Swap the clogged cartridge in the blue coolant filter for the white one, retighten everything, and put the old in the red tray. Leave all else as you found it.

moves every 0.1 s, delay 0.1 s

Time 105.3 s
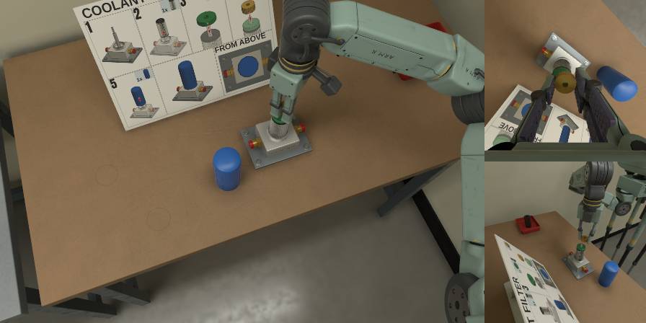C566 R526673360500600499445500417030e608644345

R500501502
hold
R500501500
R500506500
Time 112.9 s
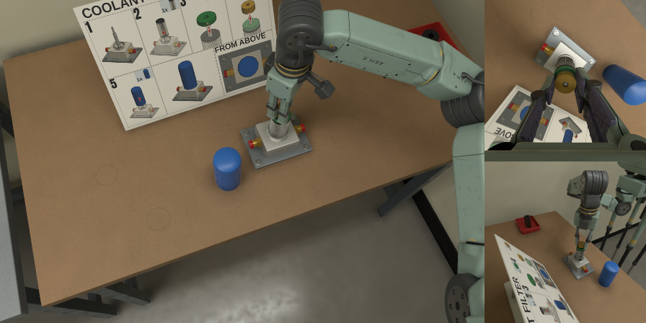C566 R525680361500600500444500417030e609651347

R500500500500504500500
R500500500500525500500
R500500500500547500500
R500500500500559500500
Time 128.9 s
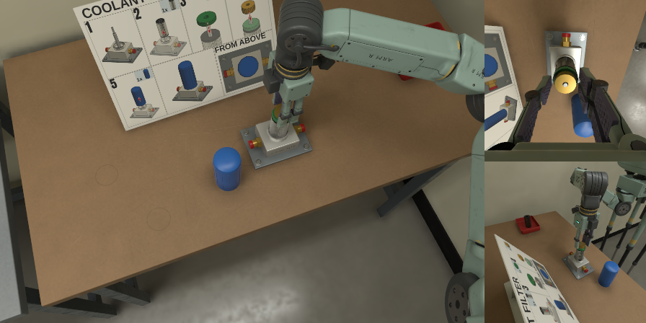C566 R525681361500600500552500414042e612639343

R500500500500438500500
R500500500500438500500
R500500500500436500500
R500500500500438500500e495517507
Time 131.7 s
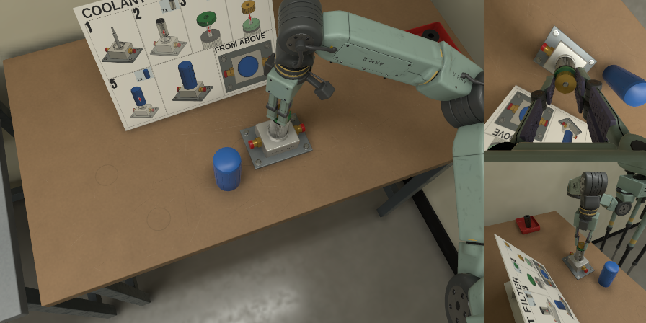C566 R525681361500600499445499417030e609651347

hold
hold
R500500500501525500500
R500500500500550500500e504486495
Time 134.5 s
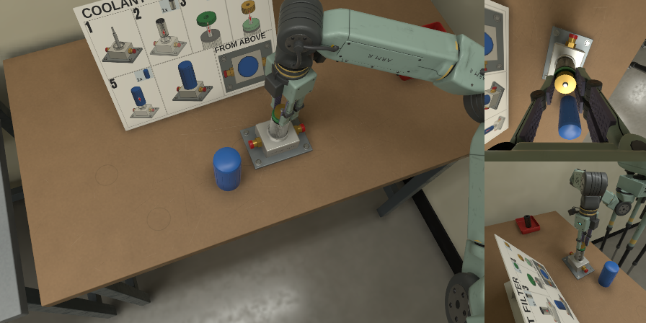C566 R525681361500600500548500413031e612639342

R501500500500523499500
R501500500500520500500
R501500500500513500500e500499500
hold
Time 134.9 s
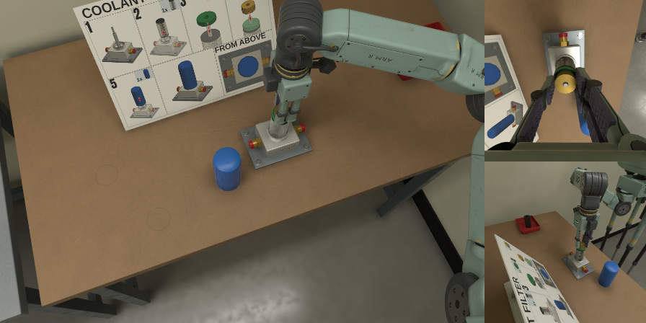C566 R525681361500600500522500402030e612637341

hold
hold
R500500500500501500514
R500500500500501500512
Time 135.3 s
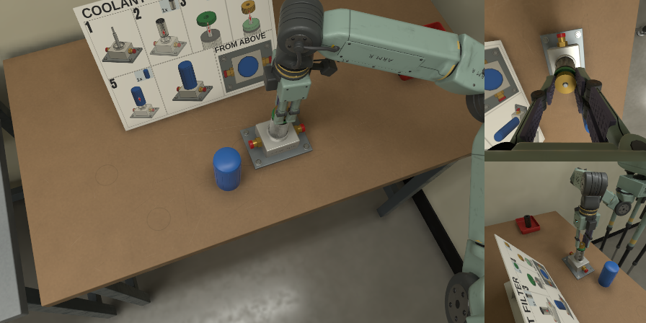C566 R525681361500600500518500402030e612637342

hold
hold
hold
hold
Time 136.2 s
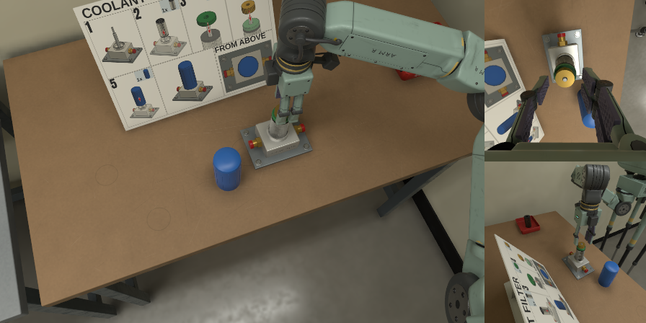C566 R524674360500600500529500404059e609636341

R483498486500445500500
R481500485500442500500
R482501485500441500500
R482501485500443500500e480515505
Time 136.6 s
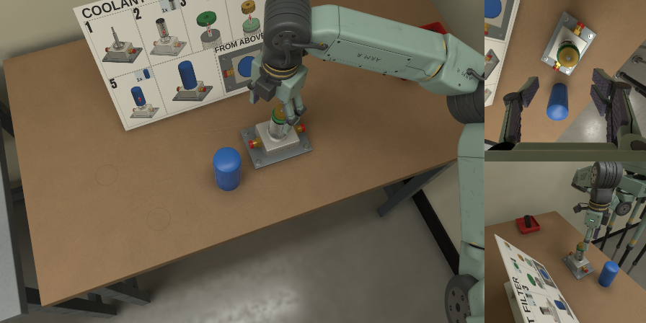C566 R517673354500600500588500453080e601640343

R483502485500443500500
R482504485500442501500
R482505485500441501500
R482506485500441500500e483508499
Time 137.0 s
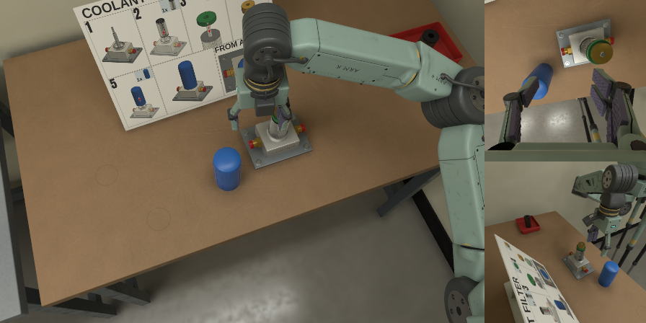C566 R510675348500600500594500533080e593646344

R483506486500441500500e485501497
R483507486500441500500
R483507486500442501500
R483508485500444501500e486500496
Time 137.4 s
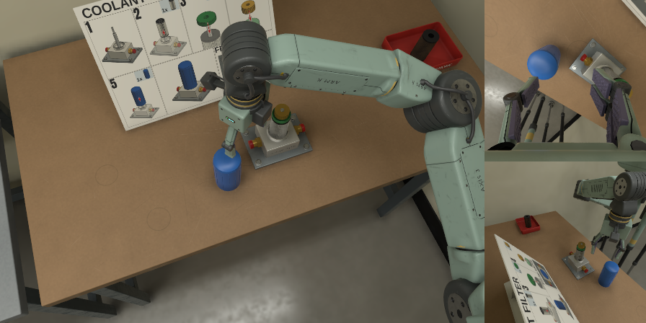C566 R503677342500600500538500592080e586648343

R484507486500445500500e487498495
R487504488500454500500
R490504492500465500500
R494503496500480501500
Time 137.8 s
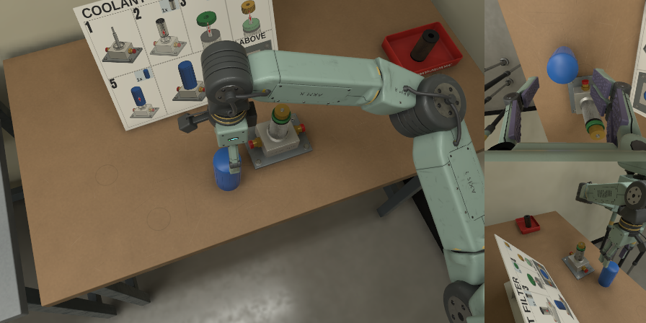C566 R496680336500600500468501595080e581649342

hold
R500500499500498500500
hold
hold
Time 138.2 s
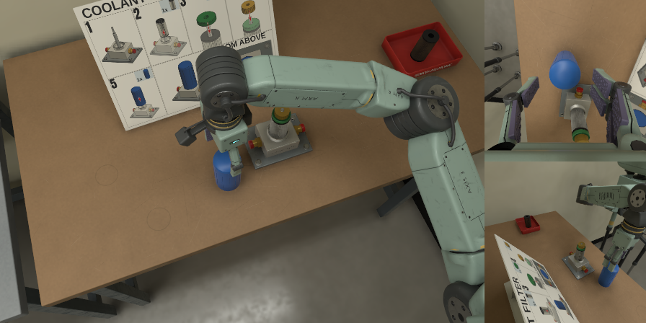C566 R496680336500600500456500590080e581649342

R500507500
R500515500
R500521500
R500523500e507506504
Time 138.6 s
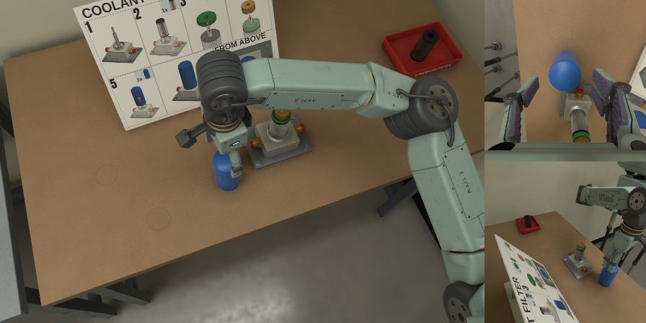C566 R496684336500600500456500590080e581652343

R501523501e508499502
R501523501e508499502
R501520500e505505503
R500517500
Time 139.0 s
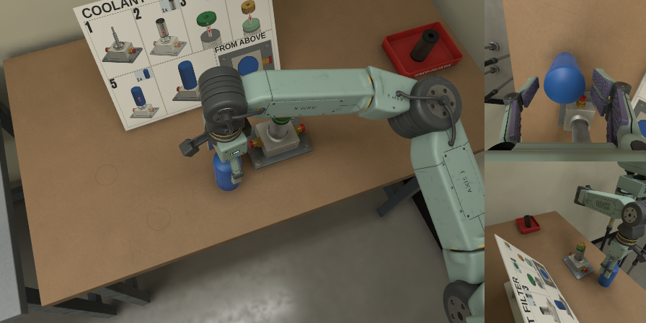C566 R496694336500600500456500590080e584652344

R500510500
R500503500
hold
R500499500500500500460
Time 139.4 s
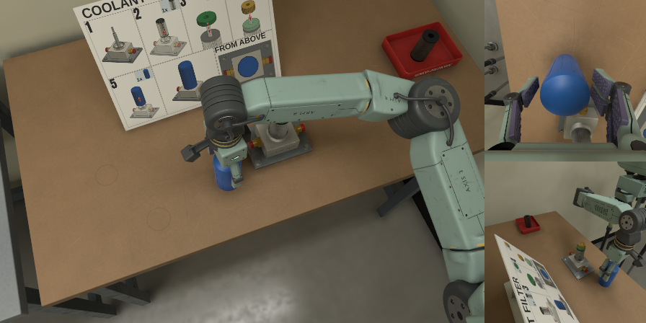C566 R496697336500600500456500590080e584654344

R500500500500500500460
R500500500500500500460
R500500500500500500460
R500500500500500500460
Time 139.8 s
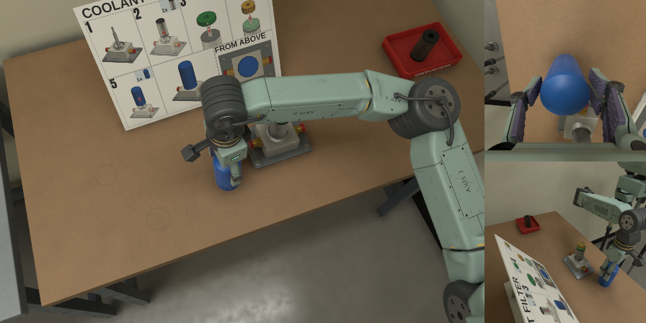C566 R496697336500600500456500590062e584654344

R500500500500500500460
R500500500500500500490
R500500500500500500490
R500500500500500500490
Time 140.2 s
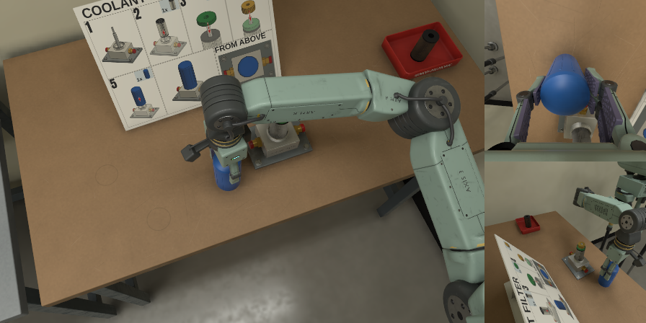C566 R496697336500600500456500590058e584654344

hold
hold
hold
hold
R500489500500499500500
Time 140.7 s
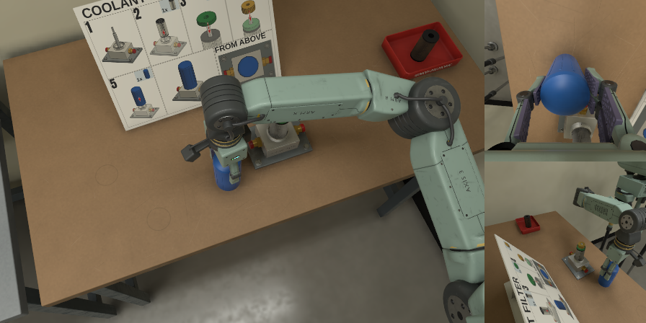C566 R496697336500600500456500590058e584654344

R502477501500496500500
R506463505500482500500
R510455509500467500500
R513449512500457500500
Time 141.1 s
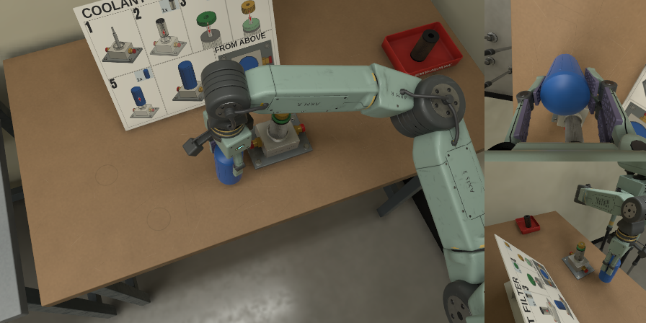C566 R498684338500600500435500576058e584649343

R515448512500452500500
R517449514500449500500
R520452516501447500500e506479493
R526462522501446500500e517475493
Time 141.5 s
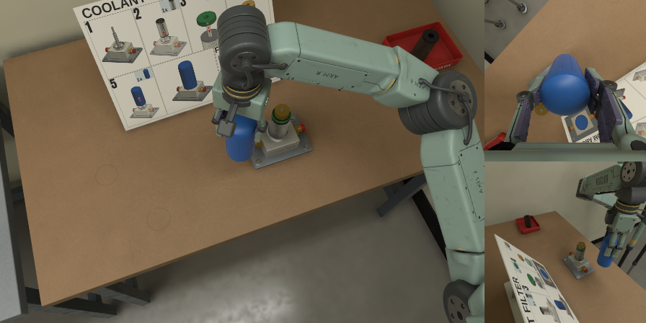C566 R505663344499600500401499515058e586642340

R532473527501446500500e526477495
R537486531500449499500e532487499
R538495532500453499500e531495503
R531500527500462499500e526499503
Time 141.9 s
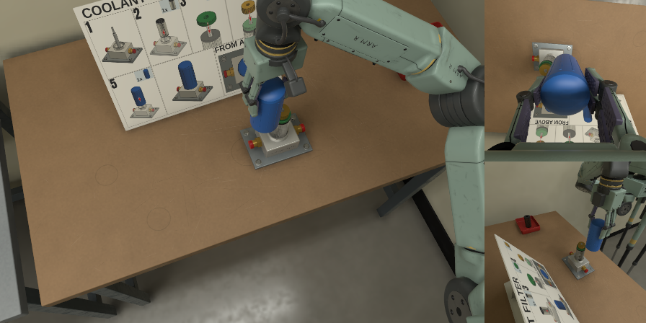C566 R520655356500600500416500445058e598636340

R521501518500474500500e517500502
R510500509501486500500
R504500503
hold
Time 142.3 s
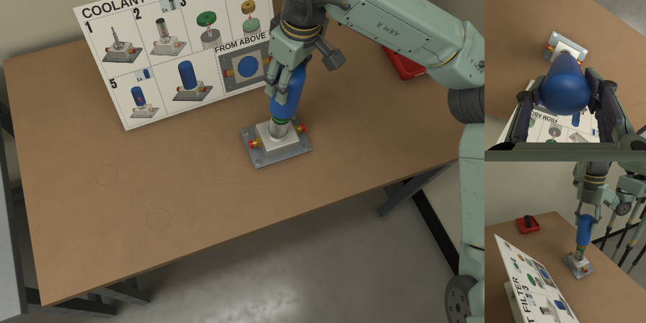C566 R525656361500600500432500426058e603636340

hold
R499506500
R499512500
R500519500
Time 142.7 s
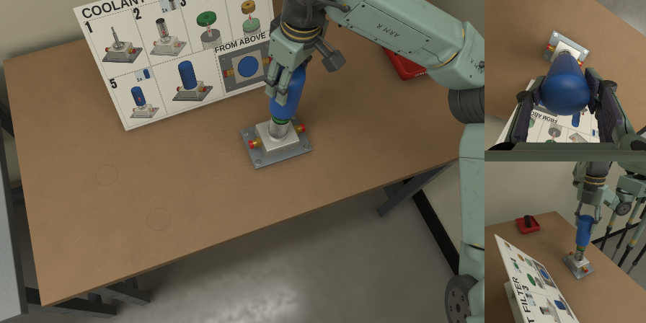C566 R525658361500600500432500427058e604637341

R500522500499500500500
R500527500
R500531500
R500533500
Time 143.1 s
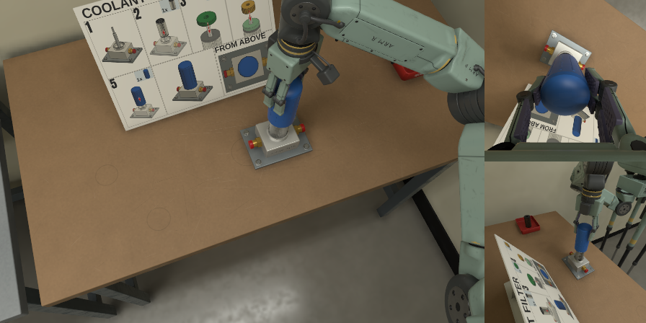C566 R525669361500600500432500427058e607642344

R500532499
R500525500
R500517500
R500512500
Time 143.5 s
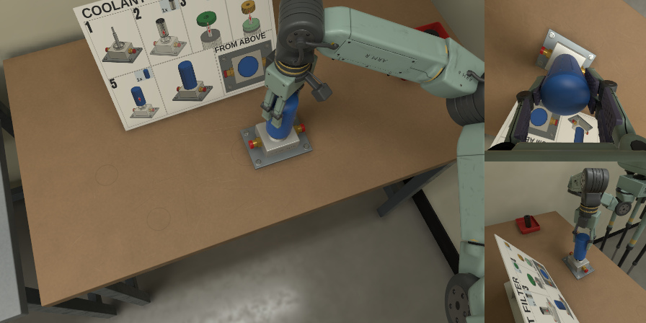C566 R525679361500600500432500427058e609647346

R500510500
R500509500
R500508500
R500505500
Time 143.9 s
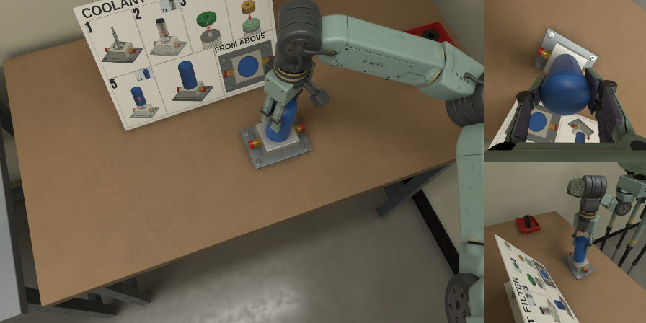C566 R525684361500600500432500427058e610650347

R500503500500504500500
R500503500500523500500
R500503500500545500500
R500503500500557500500
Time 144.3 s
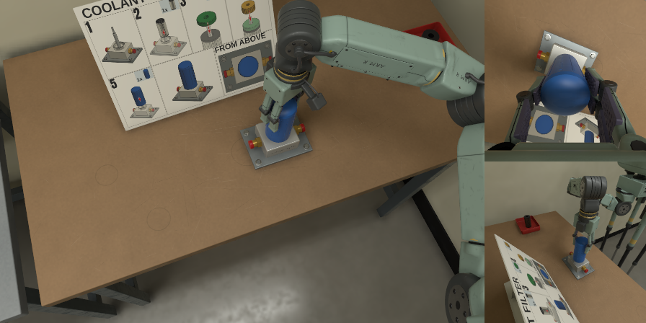C566 R525684361500600500413500451058e611648346

R500503500500560500500
R500503500500560500500e504483493
R500503500500560500500
R500503500500558500500e502490495
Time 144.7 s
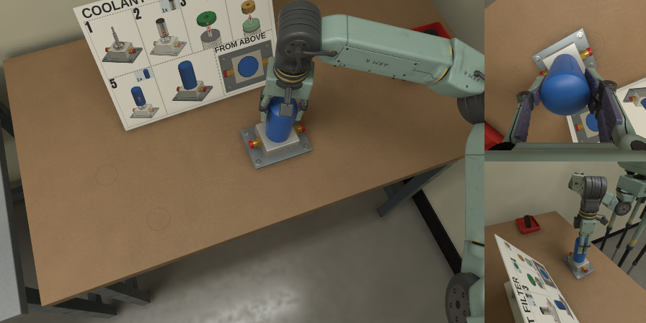C566 R525684361500600500405500532058e612641344

R501503500500560500500e501498499
R501503500500560500500e500502501
R501503500500559500500e500503502
R501503500499560500500
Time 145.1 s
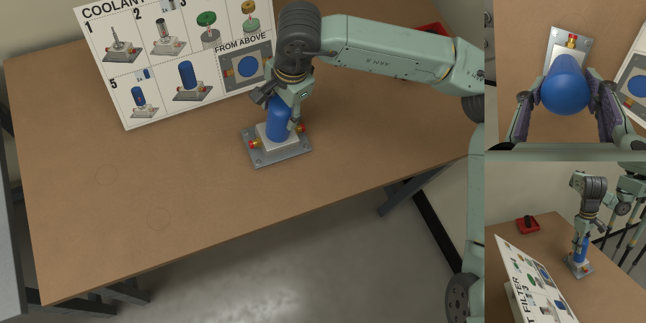C566 R525684361500600500460500592058e612641343

R501503500499561500500e500502501
R501503500499560500500
R501503500499560500500e500504502
R501503500499561500500e500502501
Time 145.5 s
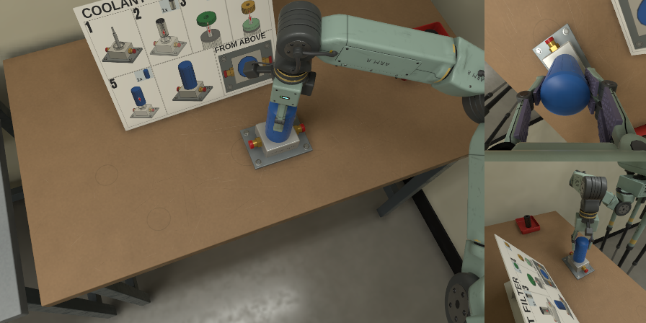C566 R525684361500600500542500591058e612640343

R501503500499561500500e500504502
R501503500499559500500e500502501
R501503500499560500500e501500500
R501503500499560500500e501502501
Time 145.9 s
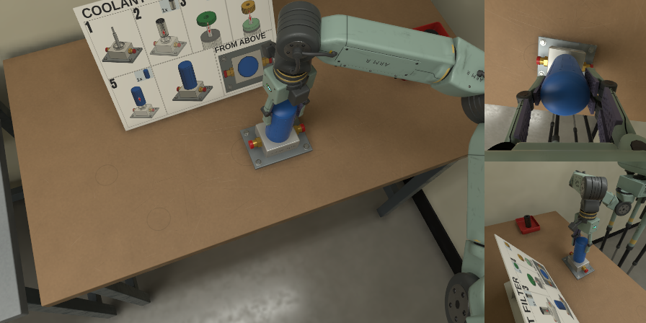C566 R525684361500600501596500527058e612640343

R501503500499559500500
R501503500499560500500e501504502
R501503500499560500500
R501503500499559500500e501504502
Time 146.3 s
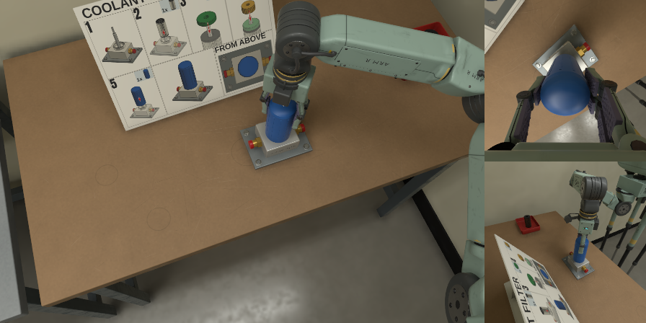C566 R525684361500600500590500456058e612640343

R500503499500556500500e501504502
R500503500500536500500
hold
hold
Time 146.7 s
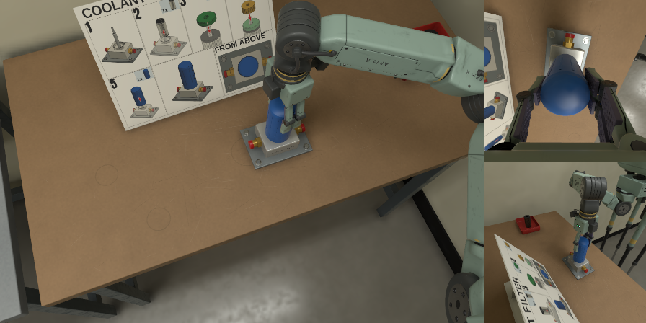C566 R525684361500600500546500411058e612640343

hold
R500503500500501500515
R500503500500501500511
hold
hold
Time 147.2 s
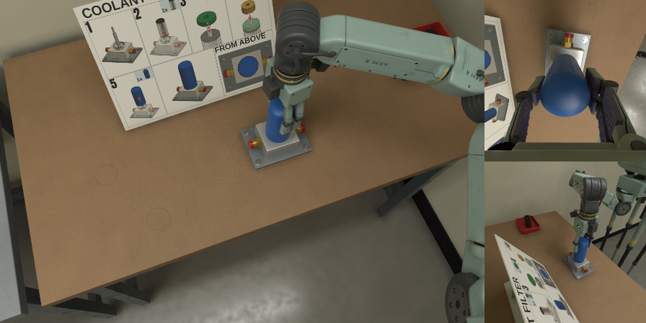C566 R525685361500600500545500411067e612641343

hold
hold
R500500500500487500500
R500500500500465500500
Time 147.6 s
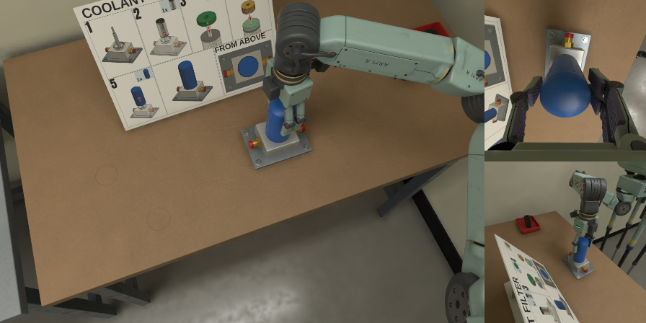C566 R525685361500600500551500414069e612641343

R500500500500448500500
R500500500500442500500
R500500500500440500500
R500500499500440500500
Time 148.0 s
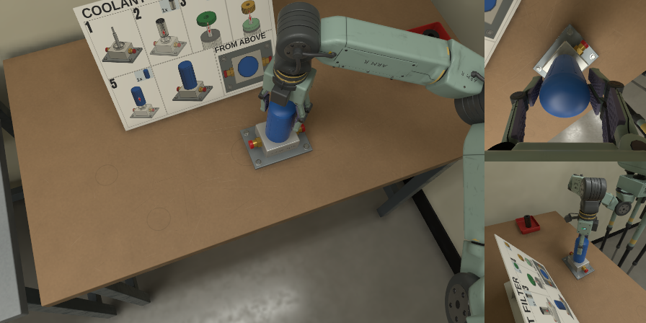C566 R525685361500600500597500474069e611646346

R500500500500441500500e497516506
R500500500500441500500e499506502
R500500500500441500500
R500499500500441500500
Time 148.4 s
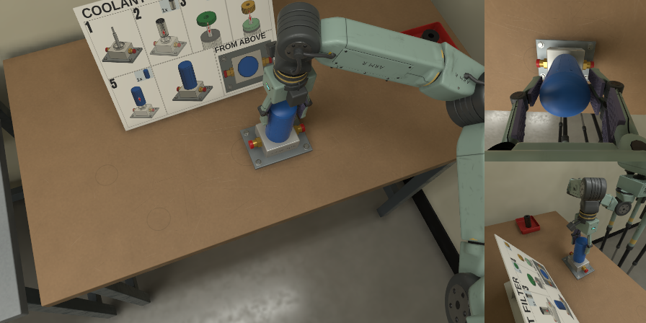C566 R525685361500600500583500556069e611650347

R499500500500442500500e500498499
R500500501500442500500e501494498
R501499500500440500500
R500500500500442500500e500502501
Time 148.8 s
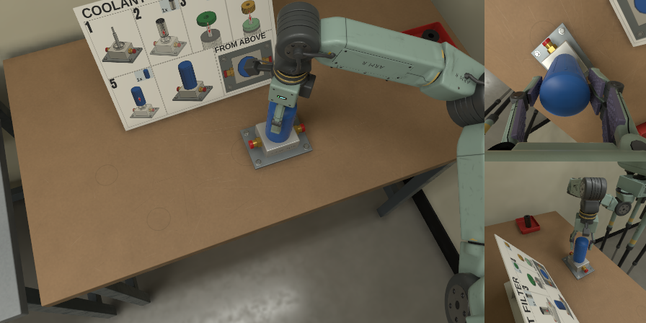C566 R525684361500600500514500599069e610650347

R500501500500441500500e500499500
R500499500500441500500
R500499500500441500500e500498499
R500500500500440500500e500497499
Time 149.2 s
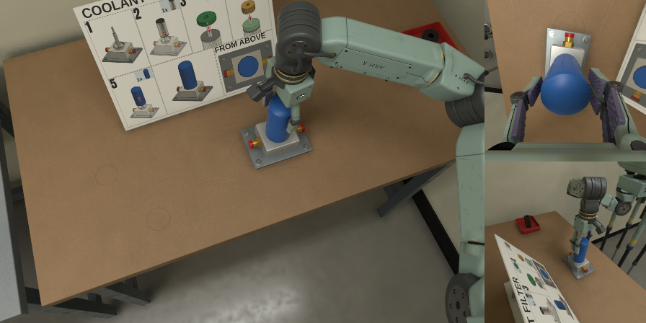C566 R525684361500600500436500577069e610650347

R500500500500440500500
R500500500500441500500e500499500
R500500501500441500500
R500499500500440500500e499501500
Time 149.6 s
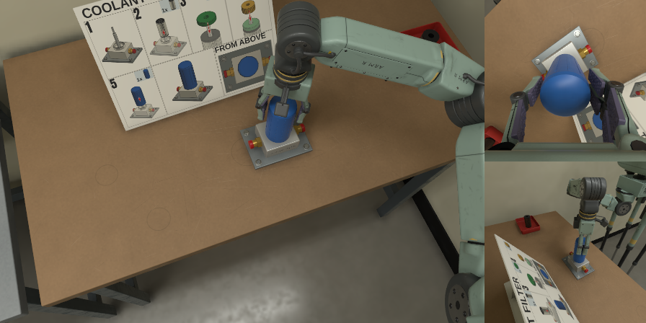C566 R525684361500600500400500502069e610650347

R500500500500441500500e500497499
R500500500500441500500
R500499500500453500460
R500501500500476500460
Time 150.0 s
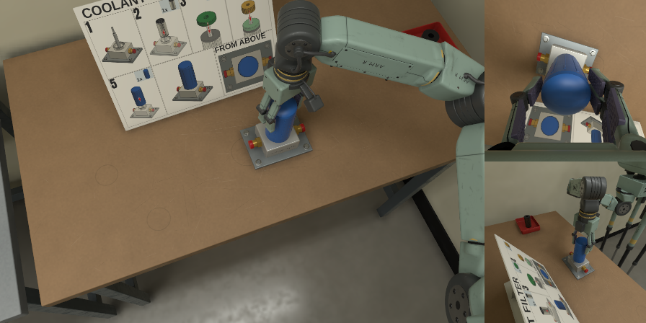C566 R525684361500600499428500431069e610651347

R500500500500493500460
R500500500500500500460
R500500500500501500460
R500500500500501500490
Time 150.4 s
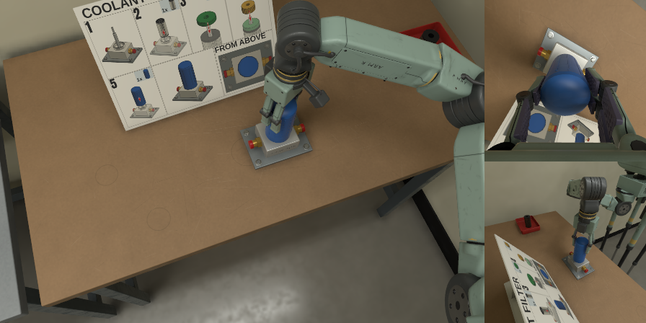C566 R525684361500600500432500426058e610651348

R500500500500500500490
R500500500500500500490
R500500500500513500500
R500500500500535500500
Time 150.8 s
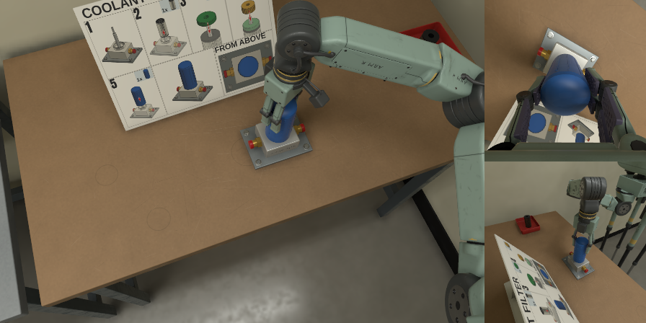C566 R525684361500600500428500431058e610651347

R500500500500552500500e504484494
R500500500500559500500
R500500500500559500500
R500500500500558499500
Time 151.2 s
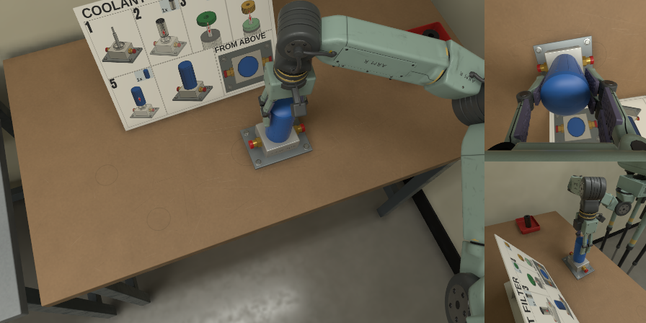C566 R525684361500600500400500492058e611646346

R500500500500559499500
R500500500500559499500
R500500500500558499500e499496498
R500500500500558499500e499500500
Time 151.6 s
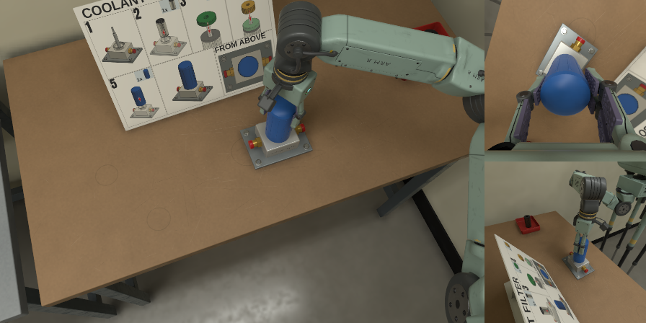C566 R525684361500600500435500576058e612640343

R500500500500559499500e498504502
R500500500500560500500
R500500500499559500500e499502501
R500500500499558500500e499501501
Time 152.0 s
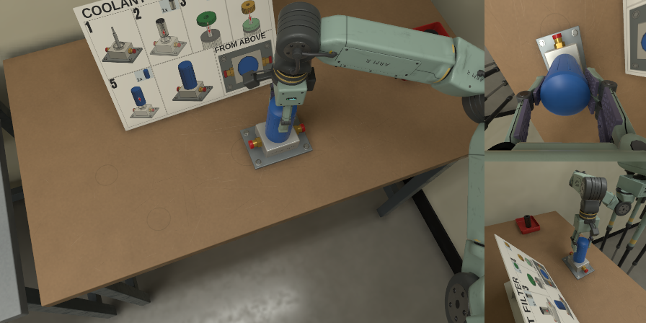C566 R525684361500600500514500599058e612640343

R500500500499558500500e499502501
R500500500499560500500e500501500
R500500500499560500500e500499499
R500500500500559500500e500501501
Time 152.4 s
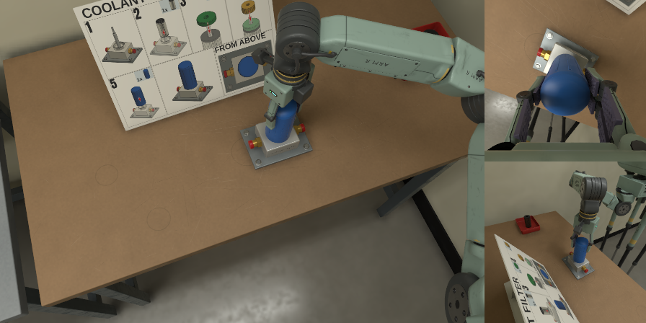C566 R525684361500600500577500564058e612641343

R500500500500559500500
R500500500500560500500e500503501
R500500500500560500500
R500500500500559500500e500503501
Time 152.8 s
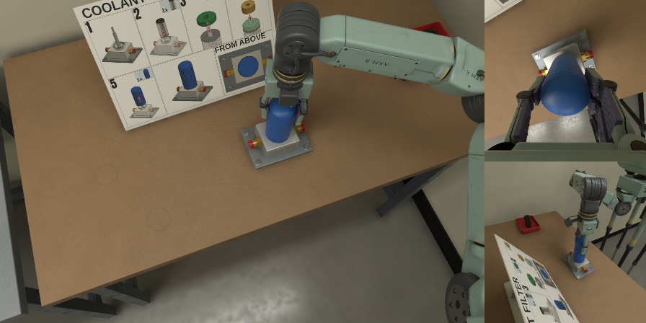C566 R525685361500600500597500475058e612640343

R500500500500559500500e501501501
R500500500500559500500
R500500500500546500514
R500500500500524500511
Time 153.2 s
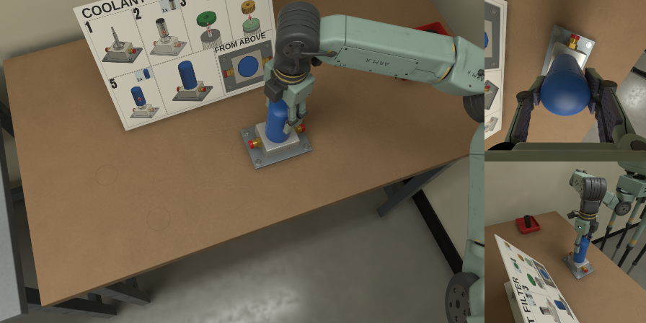C566 R525685361500600500551500414058e612638342

hold
hold
hold
hold
R500500500500487500500
